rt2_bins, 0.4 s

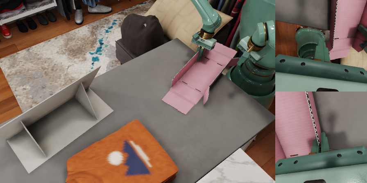R 415 -150 25, 29 9 -95, 28 -96 0, 2. L 354 48 113, 0 -21 -98, 0 -98 21, 0. Base. Camera 1216 447 925, -36 -51 -78, -82 57 0

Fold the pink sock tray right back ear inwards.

0 132 125 129 128 126 137 255 128 128 128 128 128 128 254 128 128 128
